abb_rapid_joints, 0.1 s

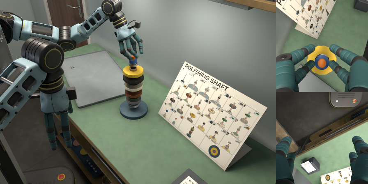R joints 49 82 -22 127 -77 115 135, 339 -333 353, 0 0 -100, 0 100 0, 112, tips 19 -66 131, 19 66 131, -19 66 131, -19 -66 131. L joints 63 11 -29 79 45 -100 85, 625 77 335, 38 -33 -86, -65 -76 0, 26, tips 19 22 131, 19 -21 131, -19 -22 131, -19 22 131. Torso joints 743. Base. Camera 453 -816 812, 16 78 -60, 98 -20 0
T_ROB_R: MoveAbsJ [49.4,82.0,-22.0,127.5,-76.6,115.0,135.2], vmax, fine, tool0;
T_ROB_R: g_MoveTo 111.7;
T_ROB_R: Set_thumb [18.6,-65.9,131.2];
T_ROB_R: Set_index [18.6,65.7,131.2];
T_ROB_R: Set_middle [-18.6,65.7,131.2];
T_ROB_R: Set_ring [-18.6,-65.7,131.2];
T_ROB_L: MoveAbsJ [62.7,10.9,-29.0,79.2,44.6,-99.5,84.7], vmax, fine, tool0;
T_ROB_L: g_MoveTo 26.2;
T_ROB_L: Set_thumb [18.8,21.7,131.0];
T_ROB_L: Set_index [18.6,-20.8,130.7];
T_ROB_L: Set_middle [-18.6,-22.4,130.9];
T_ROB_L: Set_ring [-18.6,22.1,130.9];
Set_torso [743.3];
Set_base [0.0,0.0,0.0];

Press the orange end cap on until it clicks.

T_ROB_R: MoveAbsJ [49.3,82.1,-22.0,127.5,-76.7,114.9,135.2], vmax, fine, tool0;
T_ROB_L: MoveAbsJ [64.3,10.4,-28.7,78.4,44.8,-100.5,84.9], vmax, fine, tool0;
T_ROB_L: g_MoveTo 26.9;
T_ROB_L: Set_thumb [18.8,22.0,130.8];
T_ROB_L: Set_index [18.6,-21.2,130.8];
T_ROB_L: Set_middle [-18.6,-22.1,130.8];
T_ROB_L: Set_ring [-18.6,21.6,130.8];
Set_base [-0.1,0.1,0.0];
